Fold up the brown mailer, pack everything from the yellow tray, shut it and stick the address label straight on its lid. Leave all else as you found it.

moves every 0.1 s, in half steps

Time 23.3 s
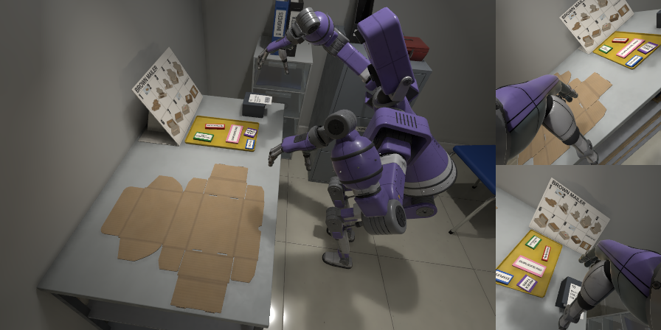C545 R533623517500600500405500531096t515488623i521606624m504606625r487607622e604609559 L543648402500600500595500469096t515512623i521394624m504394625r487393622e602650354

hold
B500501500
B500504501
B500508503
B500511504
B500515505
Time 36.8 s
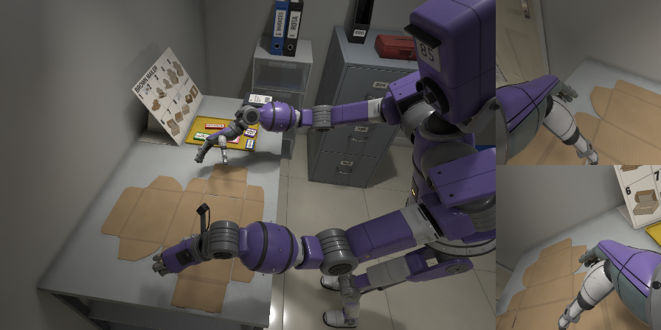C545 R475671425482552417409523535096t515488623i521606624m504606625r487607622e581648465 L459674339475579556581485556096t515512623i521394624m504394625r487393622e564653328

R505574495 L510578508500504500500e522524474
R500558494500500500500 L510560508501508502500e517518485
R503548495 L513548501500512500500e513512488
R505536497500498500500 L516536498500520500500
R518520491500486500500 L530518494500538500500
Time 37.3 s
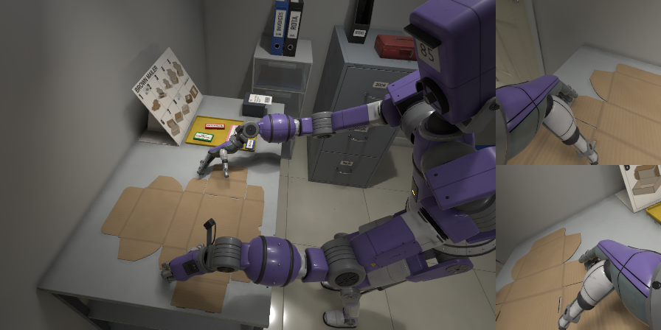C545 R476686424483552416409524534096t515488623i521606624m504606625r487607622e582653461 L462689340481579558586485549096t515512623i521394624m504394625r488393621e568658323

R534506489500470500500 L548506494500556500500
R554502502500462500500 L568504493501568498500
R565502520500462500500 L578502488501568498500r498503501
R572502529499468498500 L579502486501566498500
R571502527499476498500r498499501 L577502484501562498500r498504502
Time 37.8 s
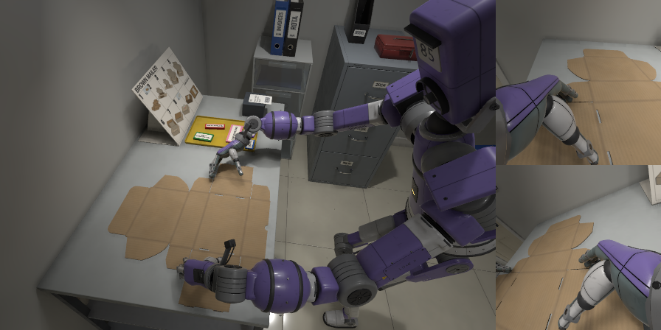C545 R490687425506552415403523507096t515488623i521606624m504606625r489608621e586654466 L479689338513580559599486497096t515512623i521394624m504394625r488391621e571658312

R571502521r498498501 L573502485501558498500r498505502
R572502514499494498500 L570502490501550498500
R571502513r497497500 L568504501501538496500r498505501
R570500515 L570504509499526496500
R570500515 L573506512499514496500r499505501
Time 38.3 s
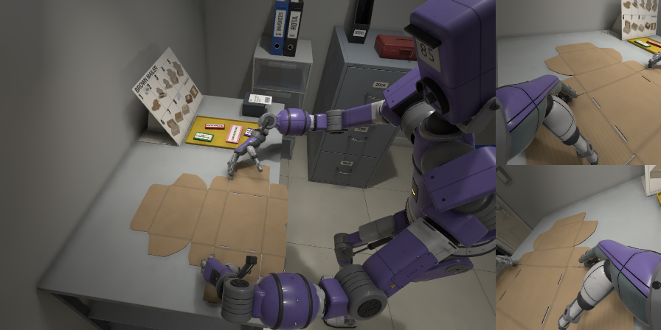C545 R509687430511553416403523501096t515488623i521606624m504606625r488607621e602659477 L498689336533580550591487460096t515512623i521394624m504394625r487393621e575659307

R570502515r498499501 L574506514
R568502515r498499501 L570504517501502496500
R564504515 L567502518
R541504508 L544502511
R516498504 L518498508499502496500
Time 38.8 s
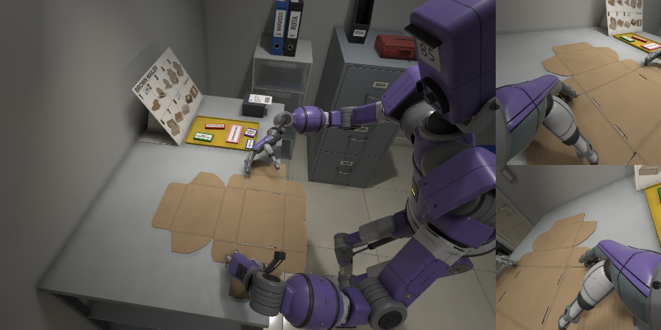C545 R524687433511553416403523501096t515488623i521606624m504606625r488607622e617659485 L514689339534580549590487458096t515512623i521394624m504394625r487394622e589668303

R487470507494502493500 L499472513496508501500
R469444516489506488500 L498448525494516508500r500501501
R456446528477510481500r501500500 L515456552487528520500r501498500
R451474535464514474500r502501500 L538486577481538530500r501497499
R445488537457516470500 L550506590478544535500
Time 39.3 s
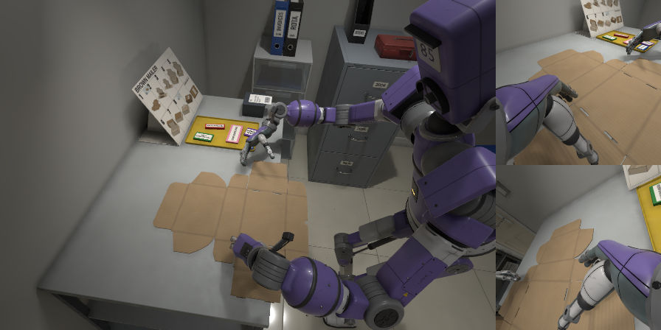C545 R517677438512537408407535502096t515488623i521606624m504606625r487606622e609657484 L517682349531588535582493444096t515512623i521394624m504394625r487395622e587668305

R444492537457518468500 L553510592478546537500
R445494535458518467500 L552512590478546537500r500499500
R445496535459518469500 L554512587478546537500e512518524
R447498534459518469500 L554512587480546536500e509516527
R452502531461516471500 L552512582481542532500
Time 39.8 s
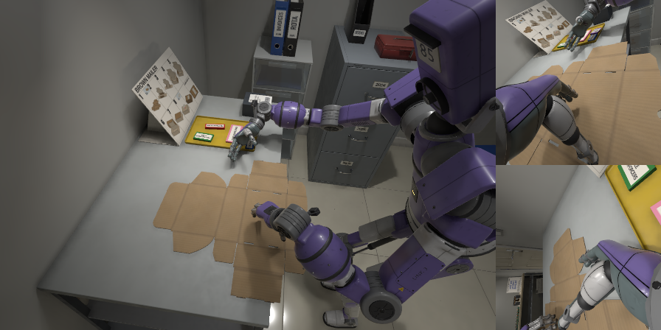C545 R502674447501496400420560497096t515488623i521606624m504606625r487607622e593654476 L530686371508599507553502415096t515512623i521394624m504394625r487393622e591672310

R470502518477510481500 L532506552489526519500
L511502518496510507500
hold
hold
R501502502
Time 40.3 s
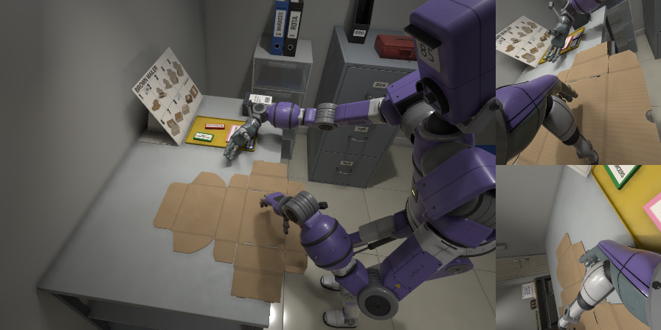C545 R498674449496486401425566493096t515488623i521606624m504606625r487607622e588650473 L534686377499600501542502409096t515512623i521394624m504394625r487393622e592673312

hold
R498502499 L498508499
R496504493 L495524495
R495508487 L492536494
R495512487 L491540490
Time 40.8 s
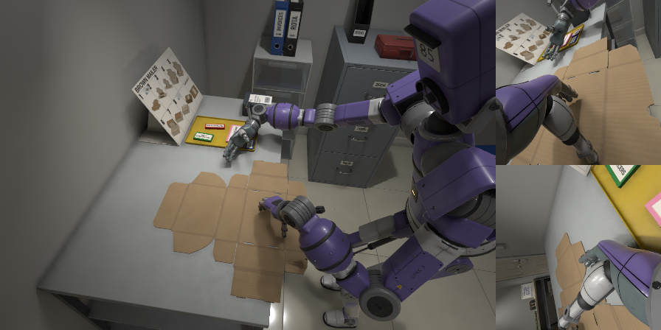C545 R497675448496486401425566493096t515488623i521606624m504606625r487607622e587651472 L533692376500600502542502409096t515512623i521394624m504394625r487393622e593674311

R495512487 L496530491502500506500
R495510489500502500500 L501514496505502517500
R496508491 L506504498507502525500
L508504498507500527500
L508504498508500529500
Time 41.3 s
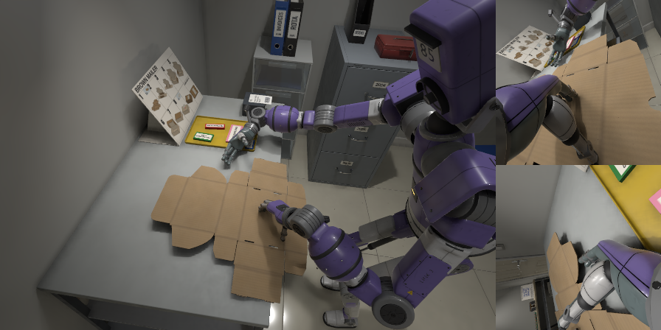C545 R496677446495486401425566494096t515488623i521606624m504606625r487607622e586651470 L533694376483598506540512409096t515513623i521394624m504393625r487393622e601676307

L508504498508500529500
L506504498506500523500t500498501
hold
R500500500
L499504498502502501500
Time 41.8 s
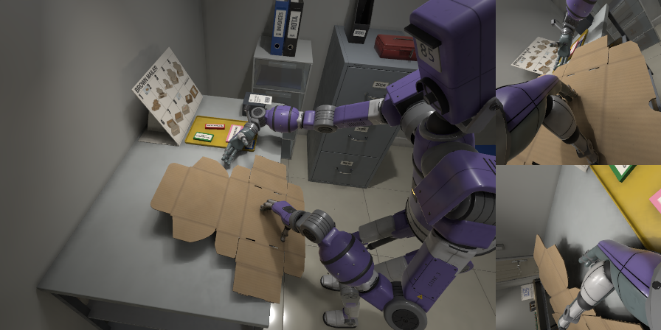C545 R496677446495486401425566494096t515488623i521606624m504606625r487607622e586651470 L534693376470595508538520410096t515513623i521394624m504393625r487393622e608677305

Lt500498501
hold
hold
R498500468
R498500435 Lt500498501
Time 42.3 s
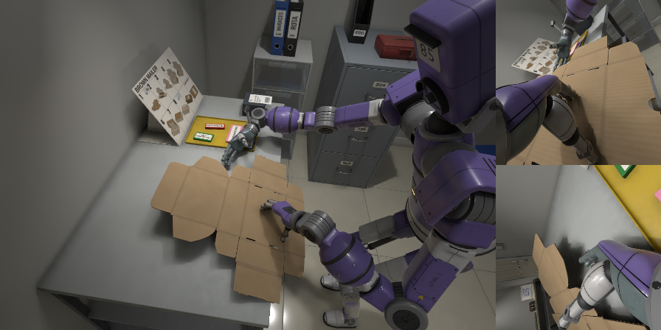C545 R496677442496486401425566494096t515488623i521606624m504606625r487607622e587652470 L534693375470595509538520410096t515513623i521394624m504393625r487393622e609677304

R496500414
R497500416e515524486 Lt500497501
R500502419500498506500e512522484
R509502430502496516500 L498506501499500496500
R525496452504492532500 L495508503493500481500
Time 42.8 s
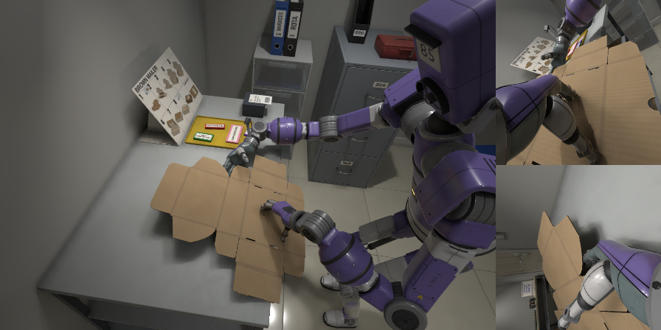C545 R497677421499487401420560493096t515488623i521606624m504606625r487607622e592660466 L534694375472596508539519410096t515512623i521394624m504393625r487393622e608677305

R543488481509488549500 L490510509485498465500
R558478493515486556500 L488512511480498456500
R571468494519488559500 L488514511478498456500
R579468492525494556500i501495502 L498516507477498483500t500501500
R584478489531498554500 L505516505479500514500e503504512
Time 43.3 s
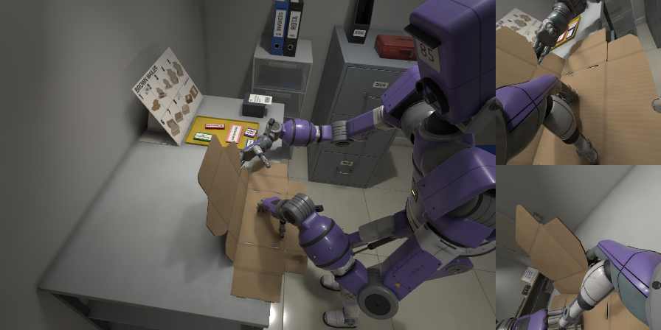C545 R514672419509508401402517493096t515488623i520608623m504606625r487607622e607668469 L532693377493600494542497409096t515511623i521394624m504397624r487393622e592674312

R589494485532502552500i502495502 L509518502479502530500m500495502
R595510484532504552500 L508518500478502535500t500501500m500494502
R593530484530508550500i501496501 L508520498478500535500
R583538487527508547500r500499500 L506520498478500535500m500493501
R549528491516506529500i500499500 L504520499478500535500m500495500
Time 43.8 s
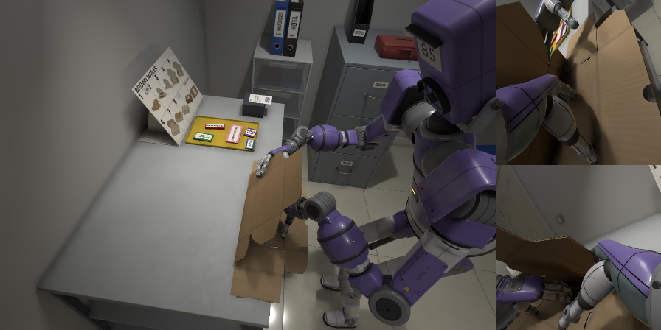C545 R537677415493536407403475498096t515488623i522603625m504608625r488609621e634674470 L533694377461590482542500409096t515512623i519392623m504391626r487393622e601676309

Ri499502500r500496500 L502518499476500535500i501503501m500499499
R498504501i499503499r500498500 L502518499476500535500i502504502m500502499
R492500502497498495500m500498500r500498500 L500518500477500533500i503505502m500503499
R461484508488494478500m500497501 L499518498485500521500i504506503
R427470523478490462500 L497516497489498507500i504506503m500501500
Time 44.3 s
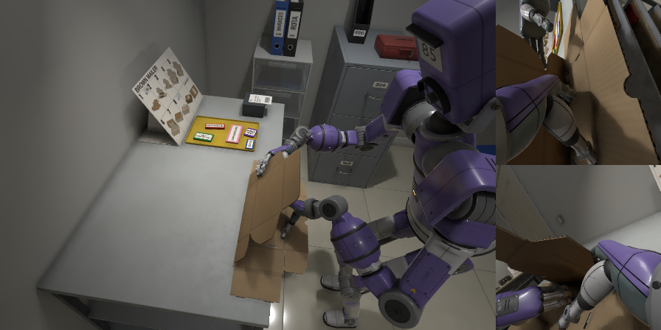C545 R533675416497532405402482497096t515488623i521606624m504607625r489604621e634674470 L534695377438573473541501409096t515513623i518391623m504393625r487393622e609678308

R432474557480490464500
R457490590487494474500r497502500 Li505507503
R482500608m499498500r496502500 Li505508503
R495502607m500500499r498501501 Li506508503
R501502566r500501500
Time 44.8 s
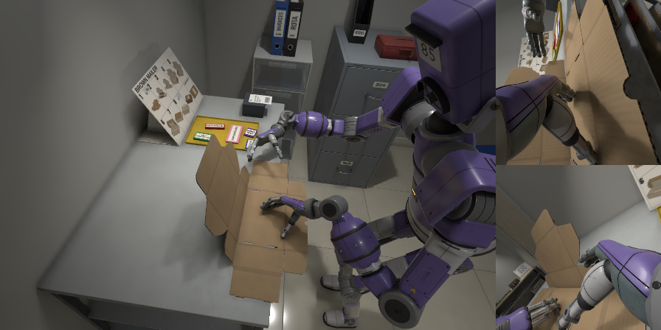C545 R526673439504523403400496494096t515488623i521606624m504605625r486607622e621668477 L533694378437573473541501409096t514513623i518392623m504393625r487393622e609678308

Rm500501500 Lt502498500i507509503
R498502501499500498500m500501500r501500500 Li507510504
hold
Li508511504
Lt501499501i508512504
